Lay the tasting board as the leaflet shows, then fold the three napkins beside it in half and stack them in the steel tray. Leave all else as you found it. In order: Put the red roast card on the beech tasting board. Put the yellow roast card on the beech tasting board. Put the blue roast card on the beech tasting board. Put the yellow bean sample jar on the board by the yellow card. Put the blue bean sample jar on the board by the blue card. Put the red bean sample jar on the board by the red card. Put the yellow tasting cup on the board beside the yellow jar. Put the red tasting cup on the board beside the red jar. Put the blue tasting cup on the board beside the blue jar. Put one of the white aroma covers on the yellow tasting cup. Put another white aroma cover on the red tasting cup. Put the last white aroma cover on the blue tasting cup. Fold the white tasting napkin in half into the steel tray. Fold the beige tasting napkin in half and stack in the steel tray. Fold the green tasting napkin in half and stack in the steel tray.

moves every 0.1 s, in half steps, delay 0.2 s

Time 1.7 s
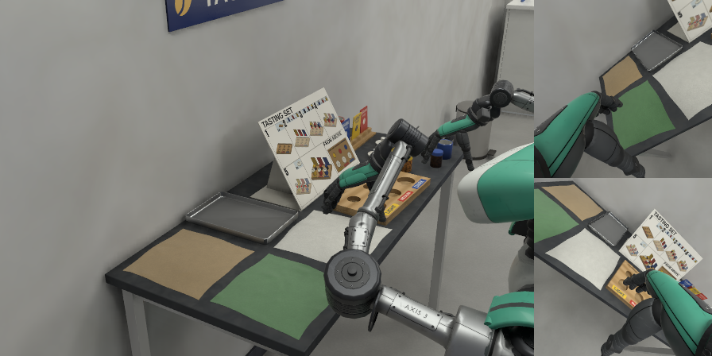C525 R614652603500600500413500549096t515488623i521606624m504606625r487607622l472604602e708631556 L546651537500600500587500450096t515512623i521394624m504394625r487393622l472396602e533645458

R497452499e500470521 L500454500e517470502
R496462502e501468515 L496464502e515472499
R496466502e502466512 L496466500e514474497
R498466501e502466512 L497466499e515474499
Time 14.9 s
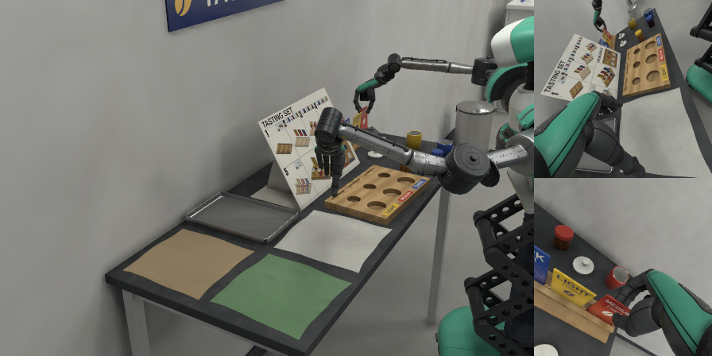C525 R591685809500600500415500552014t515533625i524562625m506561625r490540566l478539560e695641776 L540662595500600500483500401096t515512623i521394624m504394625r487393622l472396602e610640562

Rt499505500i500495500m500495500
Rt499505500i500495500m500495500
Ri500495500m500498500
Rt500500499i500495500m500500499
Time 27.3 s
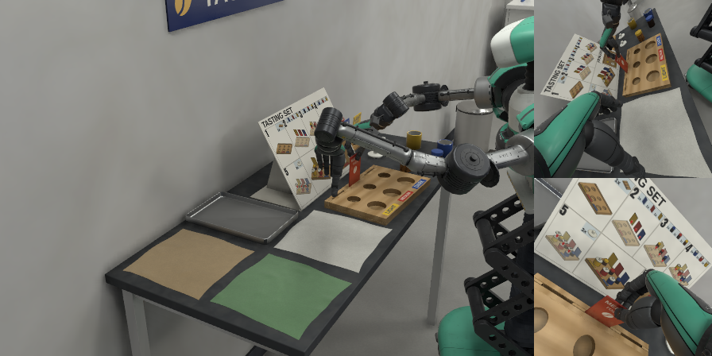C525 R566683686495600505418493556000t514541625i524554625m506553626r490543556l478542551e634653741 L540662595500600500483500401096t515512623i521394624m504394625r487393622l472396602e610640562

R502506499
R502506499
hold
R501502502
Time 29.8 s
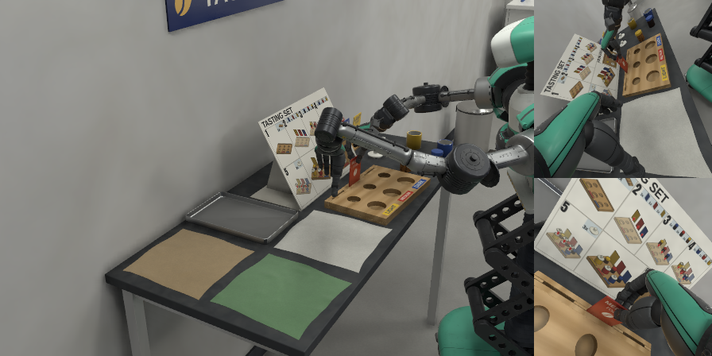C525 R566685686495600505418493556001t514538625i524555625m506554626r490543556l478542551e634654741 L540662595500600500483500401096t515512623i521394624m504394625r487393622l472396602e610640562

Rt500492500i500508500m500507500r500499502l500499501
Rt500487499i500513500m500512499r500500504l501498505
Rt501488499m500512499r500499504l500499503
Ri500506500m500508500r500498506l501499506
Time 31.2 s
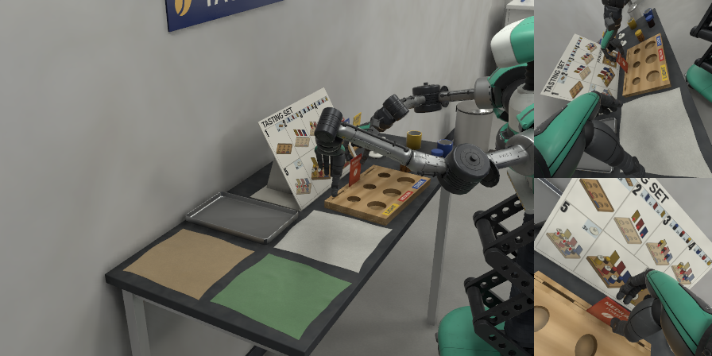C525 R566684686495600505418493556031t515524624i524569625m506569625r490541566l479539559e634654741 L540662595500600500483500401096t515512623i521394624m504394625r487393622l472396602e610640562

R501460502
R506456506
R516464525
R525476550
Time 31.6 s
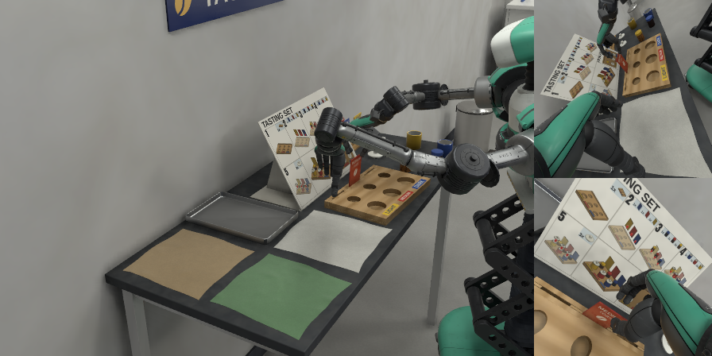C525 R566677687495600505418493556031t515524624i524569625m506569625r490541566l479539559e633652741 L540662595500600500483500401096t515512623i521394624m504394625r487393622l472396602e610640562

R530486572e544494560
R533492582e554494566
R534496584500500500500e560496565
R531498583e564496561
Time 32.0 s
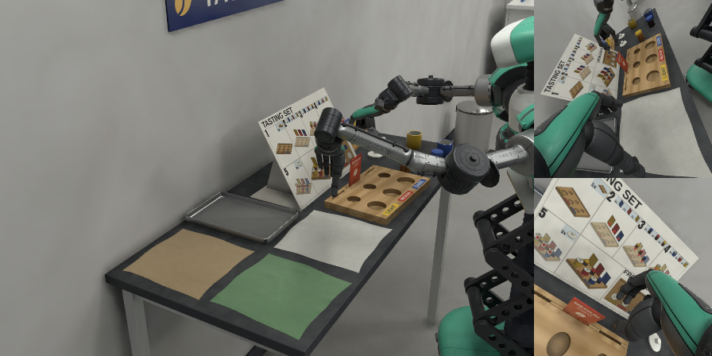C525 R571673698494600505418492556031t515524624i524569625m506569625r490541566l479539559e638650748 L540662595500600500483500401096t515512623i521394624m504394625r487393622l472396602e610640562

R530496581e567492557
R533492582
R537494582
R536492583
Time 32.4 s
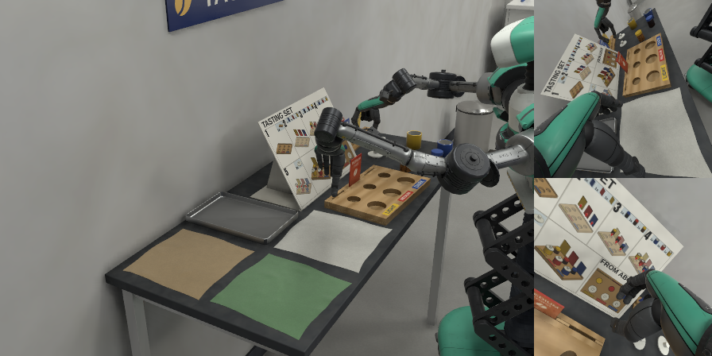C525 R578672715494600505418492556031t515524624i524569625m506569625r490541566l479539559e652648761 L540662595500600500483500401096t515512623i521394624m504394625r487393622l472396602e610640562

R532494585
R527498588
R520500587
R512500586
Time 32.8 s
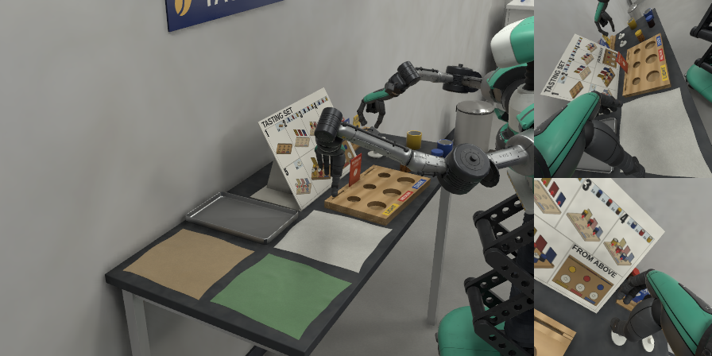C525 R585671733494600505418492556031t515524624i524569625m506569625r490541566l479539559e668646771 L540662595500600500483500401096t515512623i521394624m504394625r487393622l472396602e610640562

R504500588500498500500
R496500590
R491504589499498498500
R490506587499498498500
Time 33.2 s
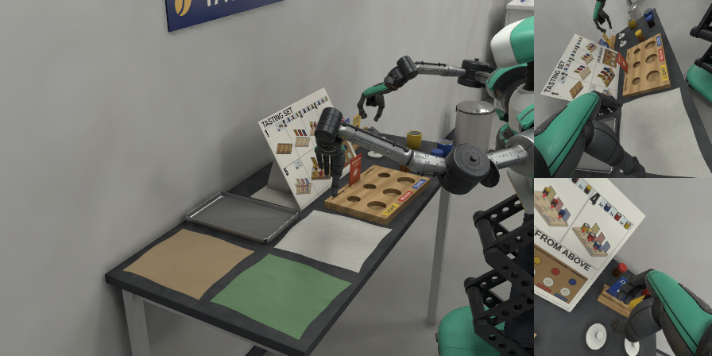C525 R587671751494600505417493555031t515524624i524569625m506569625r490541566l479539559e683642775 L540662595500600500483500401096t515512623i521394624m504394625r487393622l472396602e610640562

R490506587497498499500
R488504588498498501500
R487502589500498500500
R486500587500498500500
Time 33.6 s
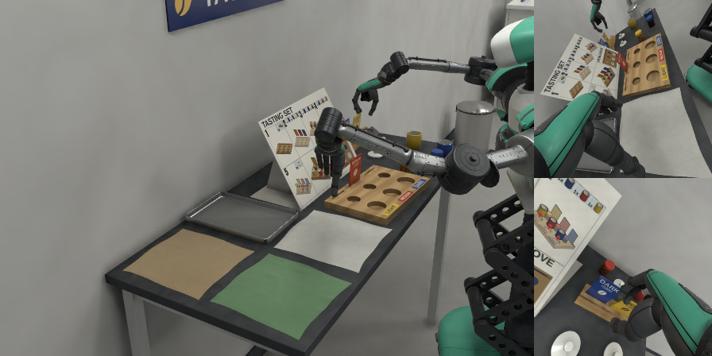C525 R585672770496600504416495554031t515524624i524569625m506569625r490541566l479539559e689640776 L540662595500600500483500401096t515512623i521394624m504394625r487393622l472396602e610640562

R485506574500498500500
R487516557500498500500
R493532533
R498542517
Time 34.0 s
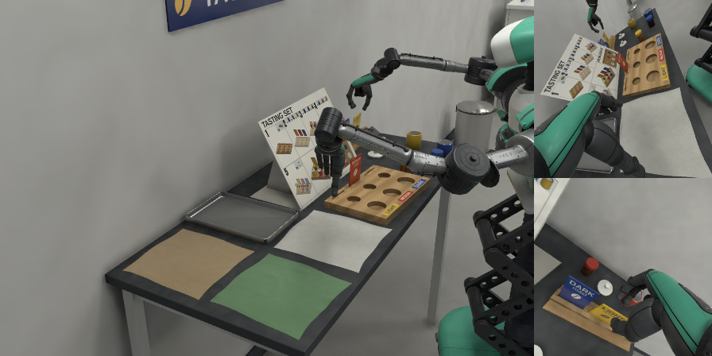C525 R582674786496600503415495553031t515524624i524569625m506569625r490541566l479539559e689641776 L540662595500600500483500401096t515512623i521394624m504394625r487393622l472396602e610640562

R501542506
R500536500
R499528498
R499518498e500496500
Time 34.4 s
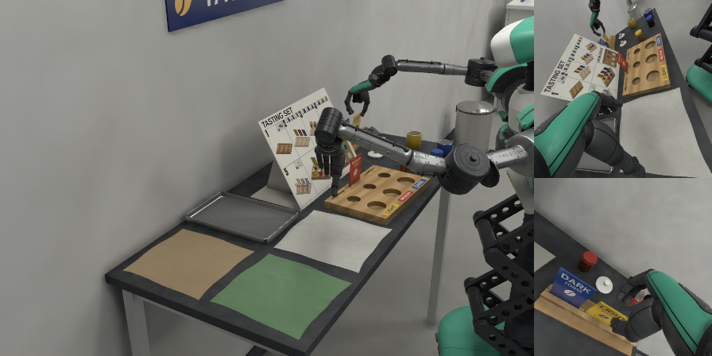C525 R581682790496600503415495552031t515524624i524569625m506569625r490541566l479539559e689642776 L540662595500600500483500401096t515512623i521394624m504394625r487393622l472396602e610640562

R499508498
hold
hold
R500500500
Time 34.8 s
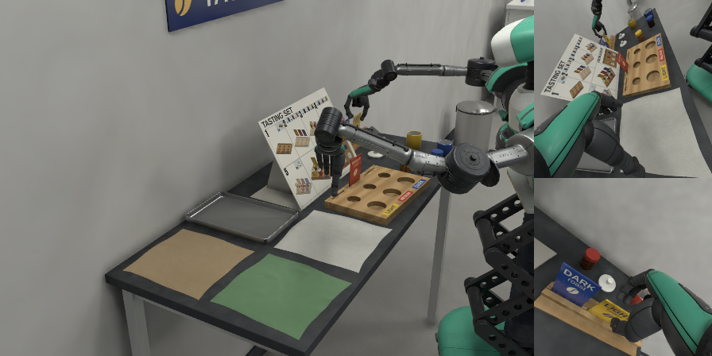C525 R581685789496600503415495553031t515524624i524569625m506569625r490541566l479539559e689641776 L540662595500600500483500401096t515512623i521394624m504394625r487393622l472396602e610640562

Rt500502500i500498500m500497500
Rt500505500i500495500m500495500
Rm500495500
Rt500504500i500495500m500495500
Rt500504500i500495500m500495500
Ri500495500m500495500
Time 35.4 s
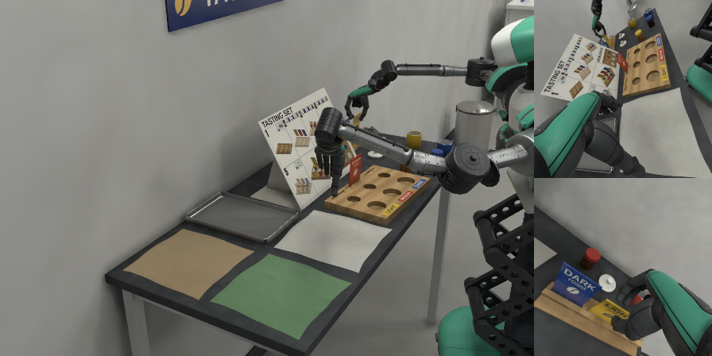C525 R581685789496600503415495553023t515528624i524565625m506565626r490541566l479539559e689642776 L540662595500600500483500401096t515512623i521394624m504394625r487393622l472396602e610640562

Rt500504500i500495500m500494500
Rt500504500i500495500m500494500
Rt500504500i500495500m500494500
Rt500504500i500495500m500494500
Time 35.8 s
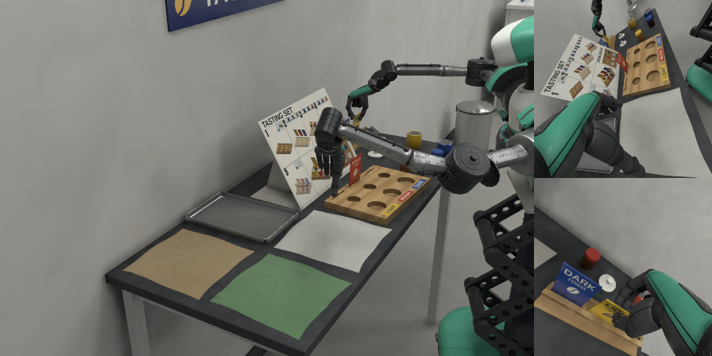C525 R581685789496600503415495553013t515532624i524560625m506559626r490541566l479539559e689642776 L540662595500600500483500401096t515512623i521394624m504394625r487393622l472396602e610640562

Rt500504500i500494500m500495500
Rt500504500
Rt500502499i500499499m500498498
Rt500507497i499498498m500496497r500500499l500500499
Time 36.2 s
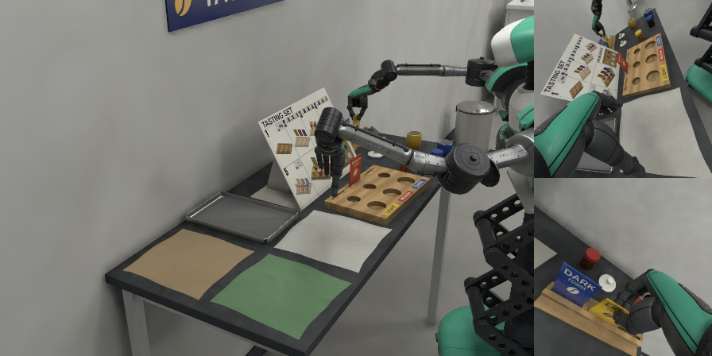C525 R581685789496600503415495553002t515536624i524554626m506552626r490541566l479539559e689642776 L540662595500600500483500401096t515512623i521394624m504394625r487393622l472396602e610640562

Rt501512495i498496497m500494496r500500497l500500497
Rt501514495i498494498m499493497l501500497
Rt501512496m499493497r500500497
Rr500500497l501501498
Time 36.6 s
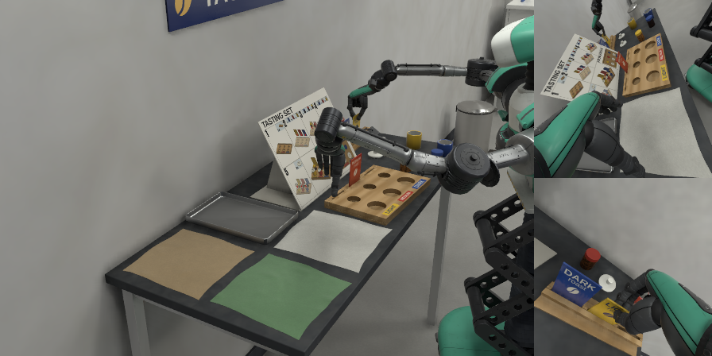C525 R581685789496600503415495552000t515538624i523552625m506552625r490541565l479539558e689642776 L540662595500600500483500401096t515512623i521394624m504394625r487393622l472396602e610640562

R500494500i499495498l500500498
R500488500r500500497l500500498
R500478500r500500497l500500498
R500470500
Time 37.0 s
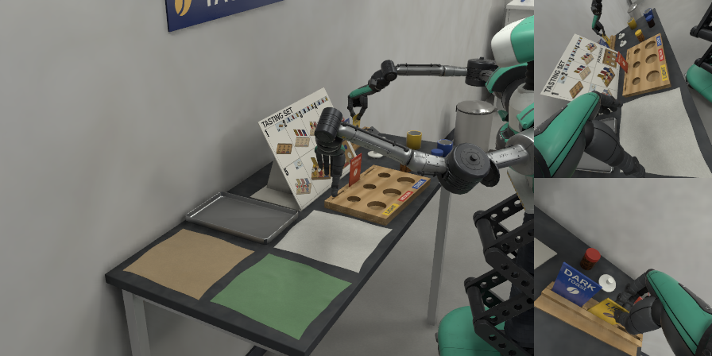C525 R581685789496600503415495552000t515538624i523551625m506551625r490541561l479540555e689642776 L540662595500600500483500401096t515512623i521394624m504394625r487393622l472396602e610640562

R501464497r500501497l500501498
R504462491
R515468476
R525476462
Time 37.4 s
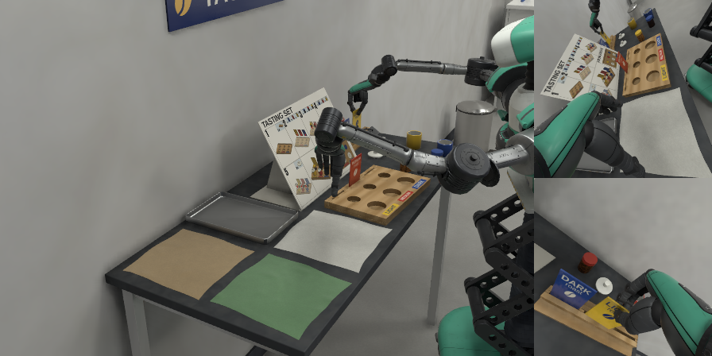C525 R580679789496600503415495552000t515538624i523552625m506551625r490541558l479540553e689641776 L540662595500600500483500401096t515512623i521394624m504394625r487393622l472396602e610640562

R536484444r499501499l500501499
R545488432
R548490424
R546492421
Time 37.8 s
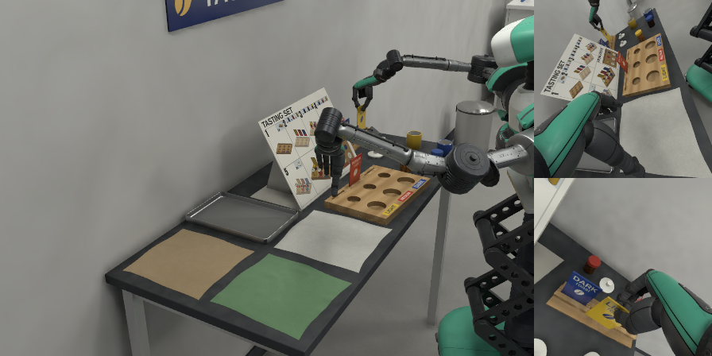C525 R585674782496600503415495553000t515538624i523552625m506551625r490542557l479541552e693639776 L540662595500600500483500401096t515512623i521394624m504394625r487393622l472396602e610640562

R538494418
R529496419
R515496417499502498500
R505498416
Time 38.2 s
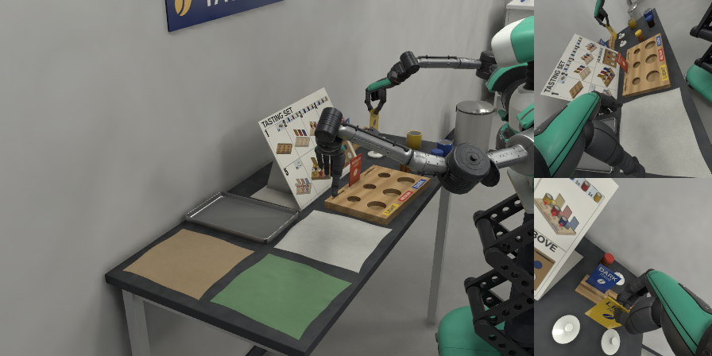C525 R594672766496600504415494553000t515538624i523552625m506551625r490542556l478541551e699635776 L540662595500600500483500401096t515512623i521394624m504394625r487393622l472396602e610640563

R494498412499504498500
R487500409e425528495
R487500407499502498500e417526490
R487500409499502498500
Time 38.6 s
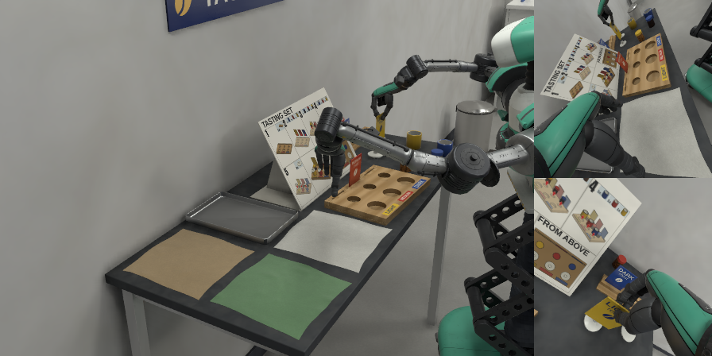C525 R596672748496600503416495554000t515538624i523552625m506551625r490542556l478541551e692639776 L540662595500600500483500401096t515512623i521394624m504394625r487393622l472396602e610640562

R488500414499504498500
R488502414
R485502413500502500500
R483502414500502500500
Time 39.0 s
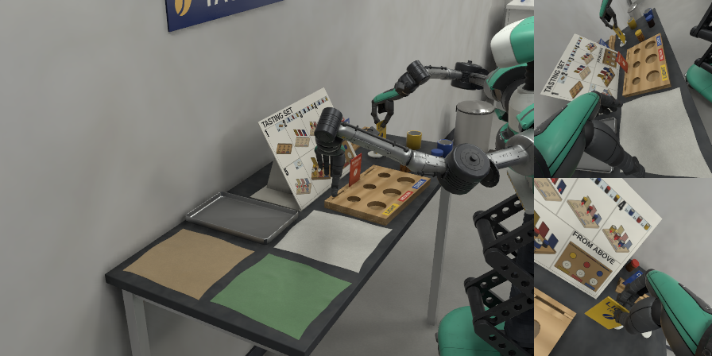C525 R593672729497600503417496556000t515538624i523552625m506551625r490542556l478541551e675645773 L540662595500600500483500401096t515512623i521394624m504394625r487393622l472396602e610640562

R482500412499504498500e413508452
R481498410e419484450
R476498413e425468449
R472500415500502500500e430460447
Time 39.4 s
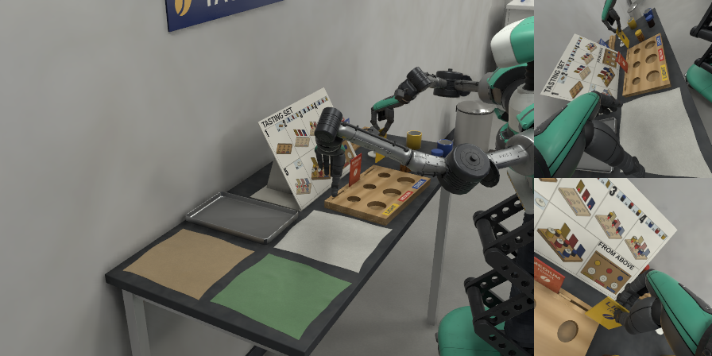C525 R590673711498600503419496558000t515538624i523552625m506551625r490542556l478541551e656649764 L540662595500600500483500401096t515512623i521394624m504394625r487393622l472396602e610640562

R466502416e433452443
R459502415e439442437
R454502418e447438435
R454500423e454448432
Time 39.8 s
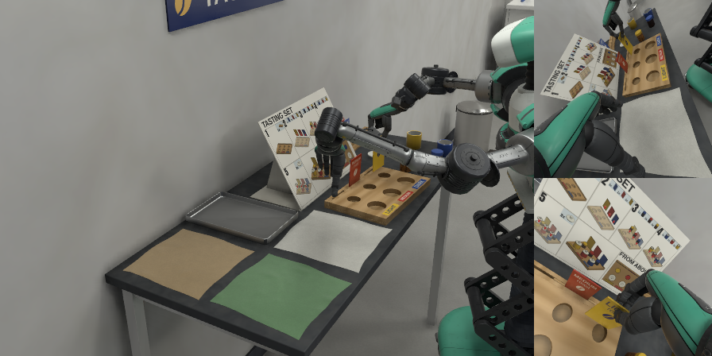C525 R584673693498600503419497559000t515538624i523552625m506551625r490542556l478541551e641640753 L540662595500600500483500401096t515512623i521394624m504394625r487393622l472396602e610640562

R453502425e457476428
R450500425e461492423
R451502431e466498425
R453502441t500512496i499496499r500501500
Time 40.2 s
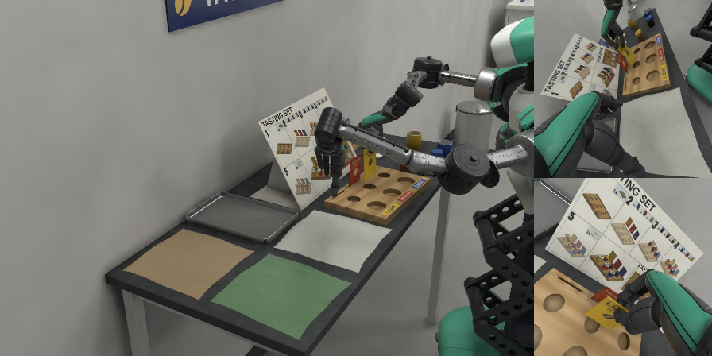C525 R574673676498600503420497559000t515538624i523552625m506551625r490542556l478541551e630631738 L540662595500600500483500401096t515512623i521394624m504394625r487393622l472396602e610640562

R451510463
R448512483
R450514500
R456514510
